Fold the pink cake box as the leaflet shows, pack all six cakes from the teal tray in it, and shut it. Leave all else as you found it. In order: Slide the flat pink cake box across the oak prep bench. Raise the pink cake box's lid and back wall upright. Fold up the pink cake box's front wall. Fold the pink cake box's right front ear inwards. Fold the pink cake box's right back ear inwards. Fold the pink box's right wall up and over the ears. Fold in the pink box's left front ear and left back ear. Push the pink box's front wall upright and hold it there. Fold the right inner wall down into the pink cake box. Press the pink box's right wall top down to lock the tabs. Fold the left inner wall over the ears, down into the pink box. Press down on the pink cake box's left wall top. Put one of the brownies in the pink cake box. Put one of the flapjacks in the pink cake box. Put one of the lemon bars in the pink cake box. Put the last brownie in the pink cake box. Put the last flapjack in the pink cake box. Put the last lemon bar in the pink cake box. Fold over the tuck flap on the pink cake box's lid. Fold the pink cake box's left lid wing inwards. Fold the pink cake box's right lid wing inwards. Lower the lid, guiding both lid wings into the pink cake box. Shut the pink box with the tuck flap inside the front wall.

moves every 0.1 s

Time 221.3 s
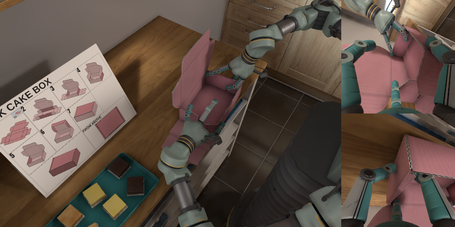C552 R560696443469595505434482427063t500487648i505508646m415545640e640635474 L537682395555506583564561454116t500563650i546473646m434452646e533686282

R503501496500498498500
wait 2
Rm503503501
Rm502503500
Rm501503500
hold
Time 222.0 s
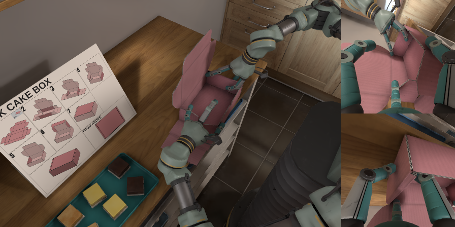C552 R561696443468595505434482427062t500488648i505508646m415545641e640635475 L537682395555506583564561453115t500563650i546473646m434453647e533686282

Rm502504500
hold
Rm503503501
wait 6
R501502498502498500500
R502502497504498503500
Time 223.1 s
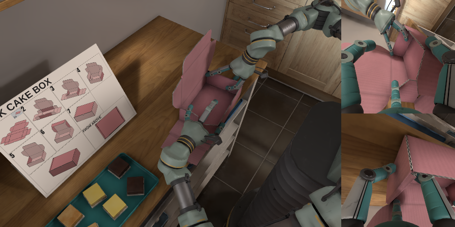C552 R561696443468595506434482427063t500488648i505508646m415544641e640635475 L537682395555506583564561453115t500563650i546473646m434453647e533686282

R502502497505498506500
R502501498505498507500
R502500499
R502500499502499503500
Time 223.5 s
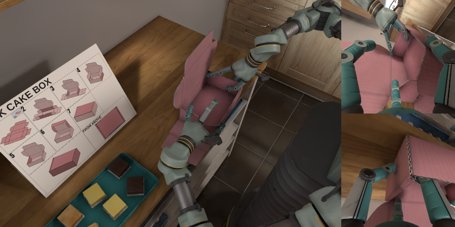C552 R561697442462592510436481425062t500487648i505508646m418547641e642636475 L537682395555506583565560453116t500564650i546473646m435453647e533686282

hold
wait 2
Rm496502497 Lt500496501m493507499
Rm497502498
Rm505498503
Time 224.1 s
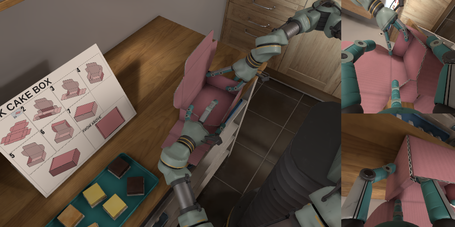C552 R561697442461592510437481425063t500487648i505508646m415549640e642636475 L537682395555506583565560453116t500564650i546473646m435453647e533686282

Rm515492509
Rm515491509
Rm515491508
Ri499491497m515491506
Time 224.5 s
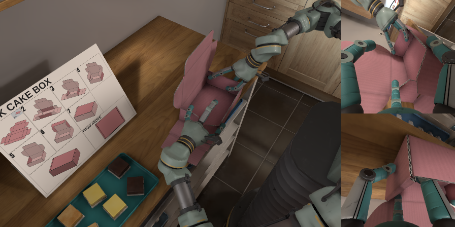C552 R561697442461592510437481425052t500487648i505508646m430540649e642636475 L537682395555506583565560453116t500564650i546473646m435454647e533686282

Rm512493504
Rm509495503
hold
hold
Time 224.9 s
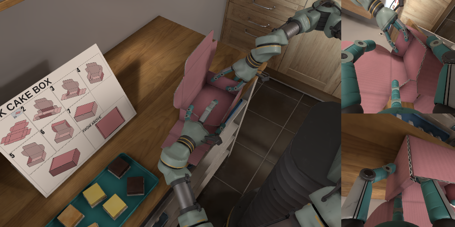C552 R561697442461592510437481425043t500487648i505508646m442534653e642636475 L537682395555506583565560453116t500564650i546473646m435454647e533686282

R501501500499500497500
R500501500497500494500
R499501500495499491500
R499501500494499491500
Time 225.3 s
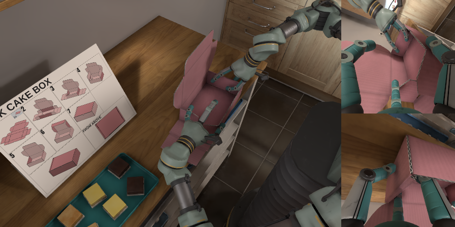C552 R561697442466594508436483425042t500487648i504508646m443533653e640636475 L537682395555506583565560453115t500563650i546473646m435454647e533686282

R499501500495500493500
R500501499497500496500
hold
hold
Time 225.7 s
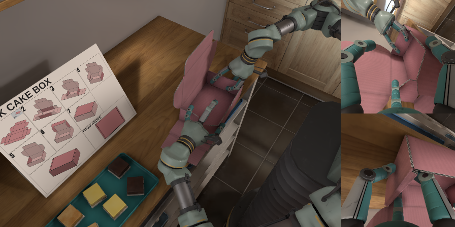C552 R561697442472596504435484426042t500487648i505507646m443533653e639635474 L537682395555506583565560453114t500563650i546473646m435454647e533686282

hold
hold
L504494500
L506485499
L508476500
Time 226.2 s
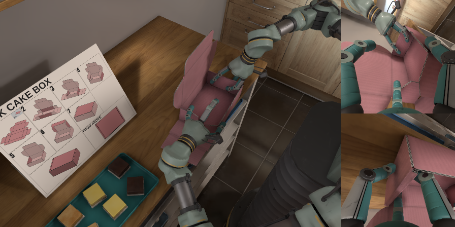C552 R561697442472596504435484426042t500487648i505507646m443533653e639635474 L538680395555506583565559453115t500561650i546473646m430458646e533685281

L507472502t500496500
L505477502
hold
hold
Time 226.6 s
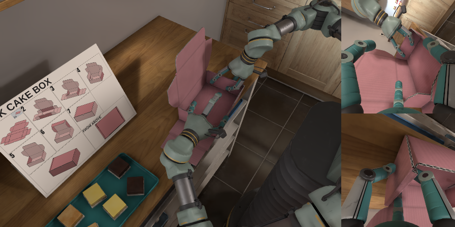C552 R561697442472596504435484426042t500487648i505507646m443533653e639635474 L539674395555506583566558452113t500558650i546473646m428460646e531683281

hold
hold
hold
L501497506500499507500t500503496i496503500m506502500
L502496512501498513500
